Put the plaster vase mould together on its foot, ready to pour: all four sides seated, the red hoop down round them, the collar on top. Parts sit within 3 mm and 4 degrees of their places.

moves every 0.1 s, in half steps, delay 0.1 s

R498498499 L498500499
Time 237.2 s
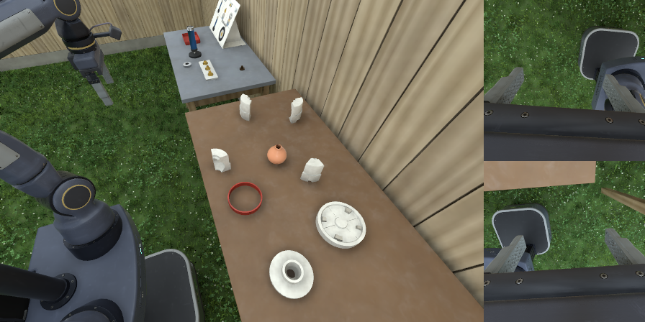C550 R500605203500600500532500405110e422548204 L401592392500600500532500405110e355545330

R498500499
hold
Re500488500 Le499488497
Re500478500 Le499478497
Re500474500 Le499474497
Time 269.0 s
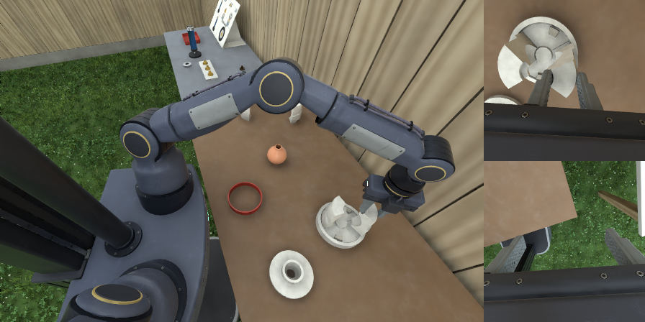C550 R532605195500600500507500400110e462515214 L587635309500600500594500467034e518555339

hold
hold
hold
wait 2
L498498504
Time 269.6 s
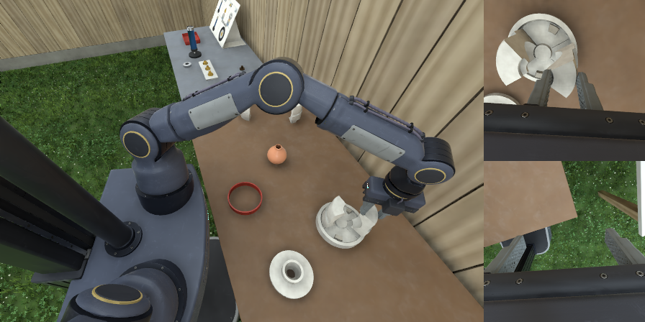C550 R532605195500600500507500400110e462515214 L587635308500600500595500468034e518554339

hold
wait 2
L496498504
L496500504
L494504503
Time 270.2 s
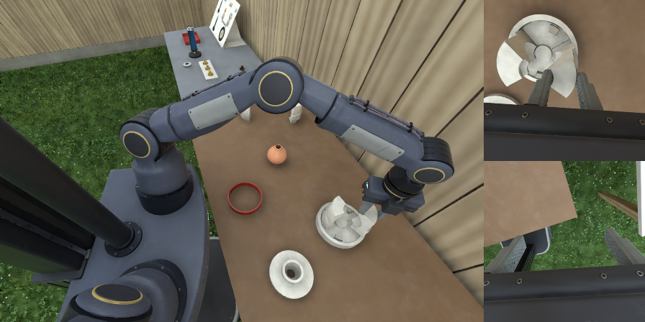C550 R532605195500600500507500400110e462515214 L587635309500600500595500468034e518554339

L492506503
L492506503
L492504501
L494502501
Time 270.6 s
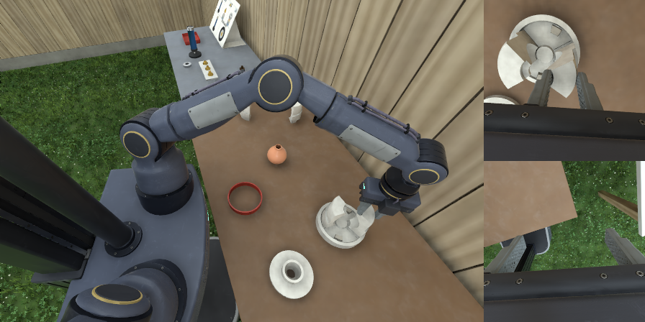C550 R532605195500600500507500400110e462515214 L586637309500600500595500468034e518554340

L496500502e503506506
hold
L496498502
hold
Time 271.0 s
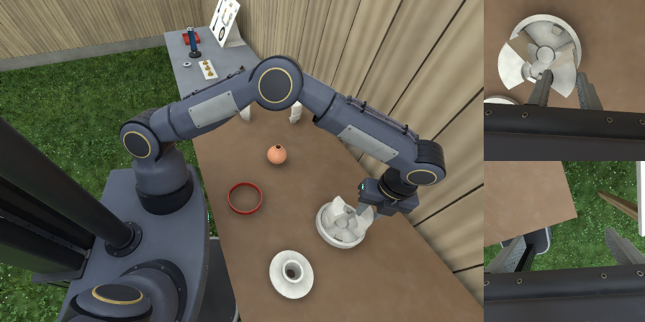C550 R532605195500600500507500400110e462515214 L586638309500600500595500468034e518554341

hold
L498498502
L500500504
L500502504
L498504504500498500500
L498504502
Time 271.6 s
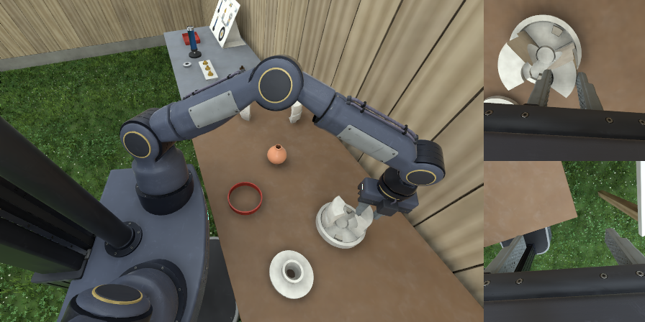C550 R532605195500600500507500400110e462515214 L586638309500600500595500469034e518554341

L498504502
L498502502
L498502502
hold
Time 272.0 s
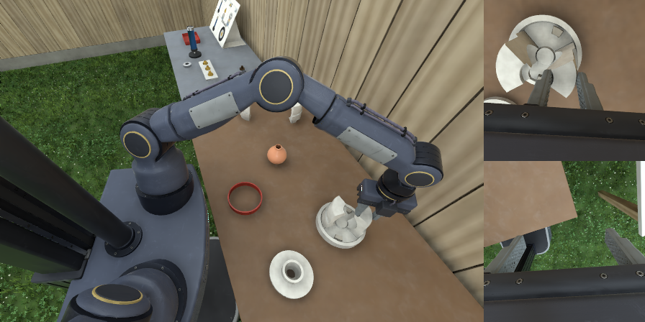C550 R532605195500600500507500400110e462515214 L586639309500600501595500469034e518555341

hold
L498496500
L498498500498502500514
L498498500498502500512
hold
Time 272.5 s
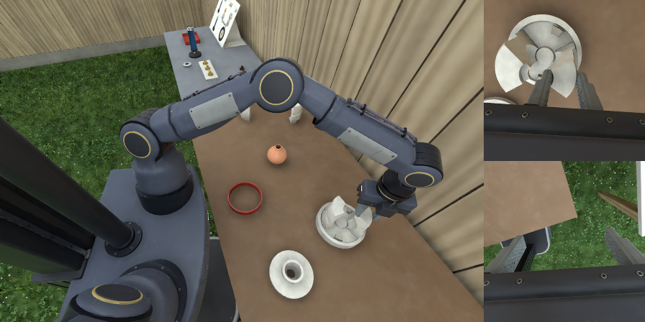C550 R532605195500600500507500400110e462515214 L586640309500600500595500468034e518555341

L498498500500500500500
hold
hold
hold
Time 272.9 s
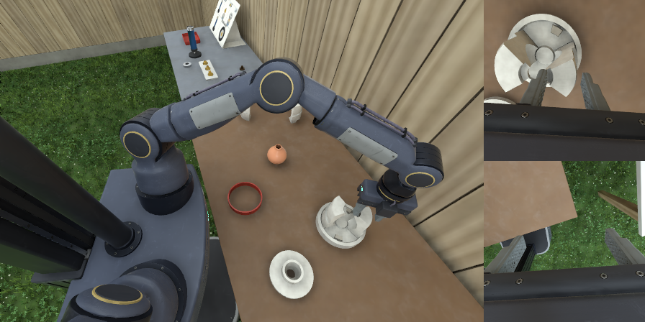C550 R532605195500600500507500400110e462515214 L586639309500600500595500468046e518555341

hold
L498486502
L498474502
L498458502
L496448504500502500500
